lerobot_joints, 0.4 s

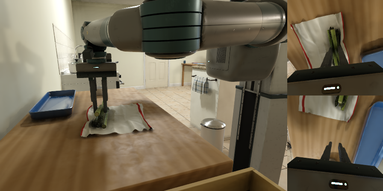R joints 88 24 -85 85 -92 95 -40, 670 -105 71, 0 -1 -100, 98 19 0, 28. L joints 84 31 -83 95 85 -94 -24, 635 143 40, 0 0 -100, 100 4 0, 23. Torso joints 681. Base. Camera 539 742 235, -10 -96 -24, -99 11 -2
{"right_j1.pos": 88.5, "right_j2.pos": 23.7, "right_j3.pos": -84.9, "right_j4.pos": 85.3, "right_j5.pos": -92.2, "right_j6.pos": 94.6, "right_j7.pos": -39.8, "right_grip.pos": 22, "left_j1.pos": 84.0, "left_j2.pos": 30.7, "left_j3.pos": -83.2, "left_j4.pos": 95.2, "left_j5.pos": 84.9, "left_j6.pos": -94.2, "left_j7.pos": -23.8, "left_grip.pos": 18, "t1.pos": 680.8, "forward.pos": 0.0, "left.pos": 0.0, "turn_left.pos": 0.0}

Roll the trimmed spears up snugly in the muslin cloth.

{"right_j1.pos": 88.5, "right_j2.pos": 23.7, "right_j3.pos": -84.9, "right_j4.pos": 85.1, "right_j5.pos": -92.2, "right_j6.pos": 94.6, "right_j7.pos": -39.9, "right_grip.pos": 22, "left_j1.pos": 83.5, "left_j2.pos": 30.6, "left_j3.pos": -83.4, "left_j4.pos": 95.0, "left_j5.pos": 84.4, "left_j6.pos": -93.8, "left_j7.pos": -23.9, "left_grip.pos": 17, "t1.pos": 680.6, "forward.pos": 0.0, "left.pos": 0.0, "turn_left.pos": 0.0}
